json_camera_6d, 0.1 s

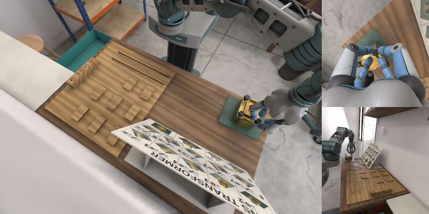R 364 44 547, -1 42 91, -92 -35 16, 26, tips 0 -22 157, 22 0 157, 0 23 157, -23 0 158. Base. Camera 617, 1 -42 -91
{"arm": {"position": [0.364, 0.044, 0.547], "rotation": [-0.384, 0.835, -0.395, -0.923, -0.351, 0.156], "gripper": 0.026, "thumb": [0.000, -0.022, 0.157], "index": [0.022, 0.000, 0.157], "middle": [0.000, 0.023, 0.157], "ring": [-0.023, 0.000, 0.158]}, "base": [0.000, 0.000, 0.000]}

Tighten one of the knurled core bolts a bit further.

{"arm": {"position": [0.364, 0.043, 0.545], "rotation": [-0.384, 0.835, -0.395, -0.923, -0.351, 0.156], "gripper": 0.027, "thumb": [0.000, -0.022, 0.157], "index": [0.023, 0.000, 0.157], "middle": [0.000, 0.023, 0.157], "ring": [-0.023, 0.000, 0.157]}, "base": [0.000, 0.000, 0.000]}
